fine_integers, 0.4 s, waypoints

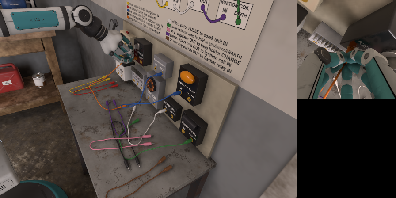R 716 -118 211, 67 -28 -69, -45 -89 -8, 6, tips 0 -10 145, 9 -3 145, 5 8 145, -7 11 145, -12 -5 145. Base. Camera 217 -711 553, 59 55 -59, 71 -70 5
71573,-11773,21082,27048,-6999,11827,575,0,-985,14487,899,-280,14489,464,797,14466,-732,1141,14490,-1195,-538,14508,0,0,0

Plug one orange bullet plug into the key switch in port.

71950,-11919,21092,27025,-6983,11899,0,0,-463,14208,27,19,13947,19,34,13977,-251,360,14008,-321,-99,14026,3,0,-1
